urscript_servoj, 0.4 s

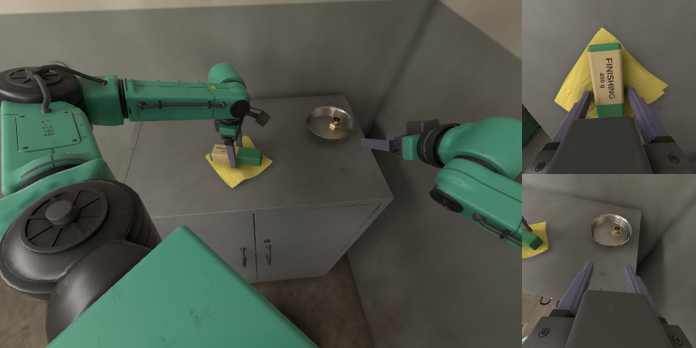R joints 93 31 -104 105 62 -35 37, 558 85 168, 45 59 -67, 80 -60 0, 50. L joints 83 84 -101 111 83 -73 148, 409 390 26, 1 -1 -100, 87 50 0, 60. Torso joints 828. Camera 110 48 551, 45 38 -81, 64 -77 0
servoj([1.6306, 0.5358, -1.8084, 1.8302, 1.0850, -0.6104, 0.6538]) # right
rq_move(95) # right
servoj([1.4501, 1.4608, -1.7555, 1.9315, 1.4491, -1.2811, 2.5819]) # left
rq_move(65) # left
set_torso([0.828])

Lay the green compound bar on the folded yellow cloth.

servoj([1.6306, 0.5380, -1.8083, 1.8331, 1.0830, -0.6107, 0.6551]) # right
servoj([1.4923, 1.4891, -1.7032, 1.9685, 1.4806, -1.3730, 2.5811]) # left
